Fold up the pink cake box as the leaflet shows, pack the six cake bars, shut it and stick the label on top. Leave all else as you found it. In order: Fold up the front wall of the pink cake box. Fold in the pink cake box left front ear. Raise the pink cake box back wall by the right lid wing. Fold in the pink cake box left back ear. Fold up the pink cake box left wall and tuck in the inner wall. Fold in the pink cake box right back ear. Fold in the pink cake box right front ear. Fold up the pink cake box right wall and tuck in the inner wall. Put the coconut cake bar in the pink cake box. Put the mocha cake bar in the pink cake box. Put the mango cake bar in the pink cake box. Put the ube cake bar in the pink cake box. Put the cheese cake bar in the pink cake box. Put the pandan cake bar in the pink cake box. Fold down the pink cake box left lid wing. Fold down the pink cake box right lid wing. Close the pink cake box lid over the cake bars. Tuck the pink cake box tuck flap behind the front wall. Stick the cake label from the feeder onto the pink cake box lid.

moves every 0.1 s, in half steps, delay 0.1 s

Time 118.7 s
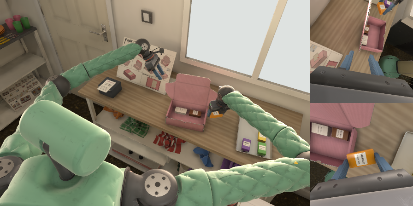C545 R573759488500597525600499504074e627685356 L506727532551583478470493405045e372695473

R374502545500548500500e466512619
R371502540500546500500e458510624
R368502540500542500500e450514627
R368504537500526500500e445518620
R381500531e449514601
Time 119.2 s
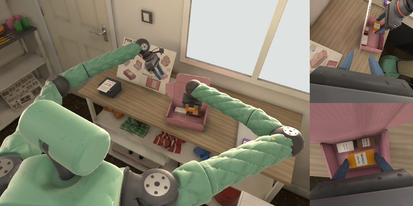C545 R539761500508597524596499471074e616688386 L506727532551583478470493405045e372695473

R423498518
R472496504
hold
hold
hold
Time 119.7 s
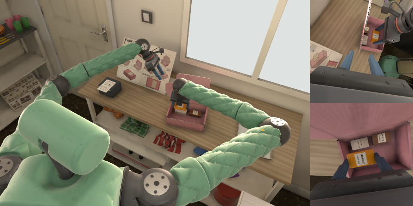C545 R533761501508597524596500471074e612688393 L506727531551583478470493405045e372695473

hold
R496520501
R498544501
R498556501
R497554499
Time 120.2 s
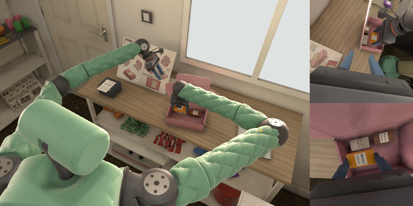C545 R533770502508597524596499471074e611692394 L506727532551583478471493405045e372695473

R498550497e488526515
R499546498e490520514
R499538498e490516514
R497528499
R499514503
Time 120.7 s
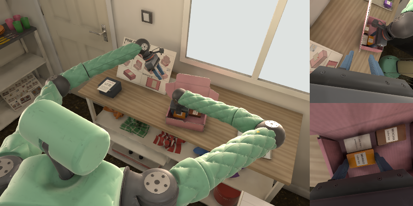C545 R533781502508597524596499471074e610696395 L506727532551583478471493405045e372695473

R501506504500502500514
R501500504500502500507
hold
hold
hold
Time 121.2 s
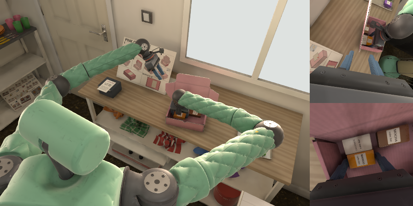C545 R533782503508597524595499470081e609696396 L506727532551583478471493405045e372695473

hold
R496492498
R495474496
R496450493
R502416489
R517394482e516466480
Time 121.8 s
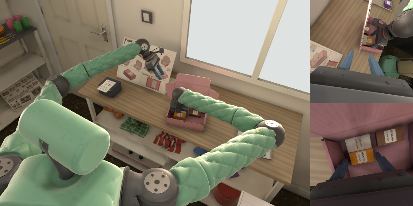C545 R534770501508597524595499470081e611693394 L506727532551583478470493405045e372695473

R554406469e528464455
R590432462500496500500e539470428
R613466461500482500500
R617486463500466500504
R623494464500454500500
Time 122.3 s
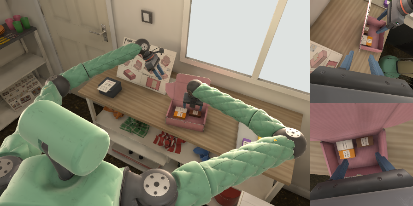C545 R556758493505597525598500483086e622686373 L506727531551583478471493405045e372695473

R626496462500448500497
R619494459500446500500e522492421
R619488455501444497500e516492430
R612480448501444497500e514492431
R607476436500444500500
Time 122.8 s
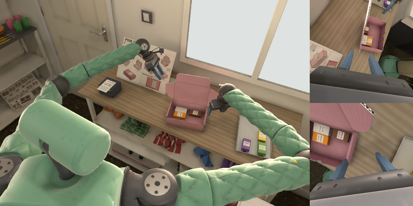C545 R592756480491597524593499537083e628684347 L506727531551583478471493405045e371695473

R599470425500444500500
R596470412500446500504
R592480407499446498500
R583496409499444498500
R559526415500444500497
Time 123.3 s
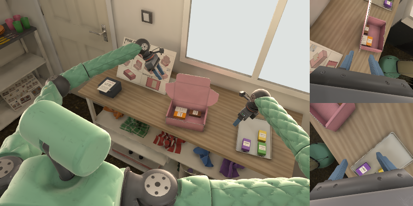C545 R617753458481597517563499578087e630682324 L506727531551583478471493405045e371695473

R540556419500446500500
R525586436500454500500
R518598452500466500500
R511566473499482498500
R502522489
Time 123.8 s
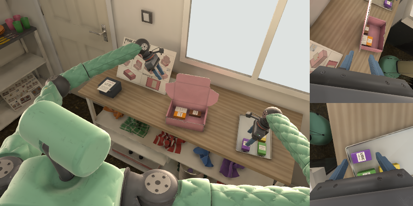C545 R623772445476597510536500593084e630682317 L506727532551583478471493405045e372695473

hold
R496494498502500499500
hold
hold
R499500496500502500507
